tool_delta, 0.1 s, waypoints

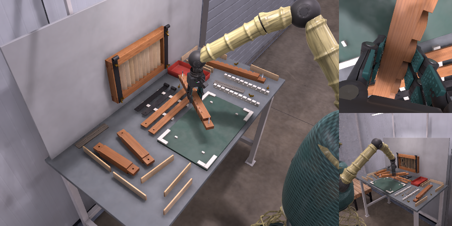R 128 1003 1178, 0 100 0, -96 0 -29, 40. Base. Camera 1127, 0 69 72, 100 0 0

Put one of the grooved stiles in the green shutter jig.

R529485500499499515490
